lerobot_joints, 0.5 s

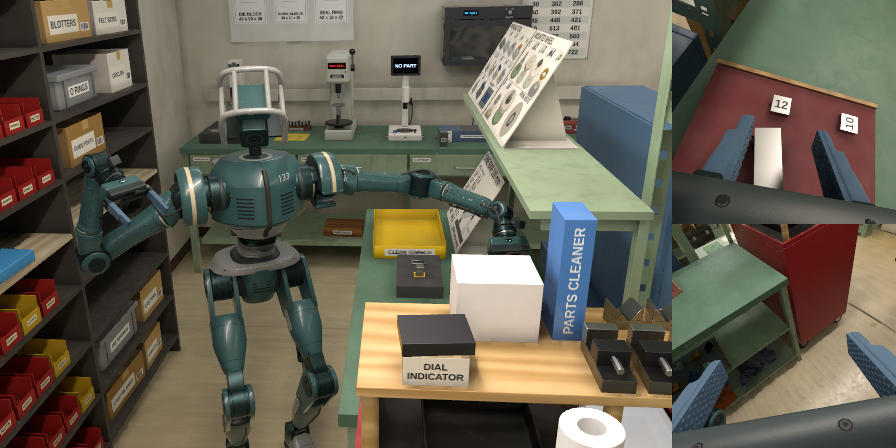R joints 5 61 66 131 -68 103 3, 290 -357 345, 71 48 -52, 57 -82 1, 110. L joints 44 80 -47 61 -62 52 -50, 518 620 84, 68 -20 -71, -27 -96 1, 54. Torso joints 345. Base. Camera 1907 -429 887, -88 32 -35, 35 94 -2
{"right_j1.pos": 5.2, "right_j2.pos": 60.6, "right_j3.pos": 65.8, "right_j4.pos": 131.0, "right_j5.pos": -67.8, "right_j6.pos": 102.5, "right_j7.pos": 3.2, "right_grip.pos": 100, "left_j1.pos": 44.2, "left_j2.pos": 80.0, "left_j3.pos": -46.6, "left_j4.pos": 61.0, "left_j5.pos": -62.1, "left_j6.pos": 51.8, "left_j7.pos": -50.2, "left_grip.pos": 49, "t1.pos": 345.4, "forward.pos": 0.0, "left.pos": 0.0, "turn_left.pos": 0.0}

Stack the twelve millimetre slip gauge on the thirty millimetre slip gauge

{"right_j1.pos": 5.2, "right_j2.pos": 60.6, "right_j3.pos": 65.7, "right_j4.pos": 131.0, "right_j5.pos": -67.9, "right_j6.pos": 102.5, "right_j7.pos": 3.1, "right_grip.pos": 100, "left_j1.pos": 46.6, "left_j2.pos": 77.2, "left_j3.pos": -46.9, "left_j4.pos": 58.1, "left_j5.pos": -65.3, "left_j6.pos": 52.8, "left_j7.pos": -49.5, "left_grip.pos": 30, "t1.pos": 345.4, "forward.pos": 0.1, "left.pos": 0.1, "turn_left.pos": 0.0}
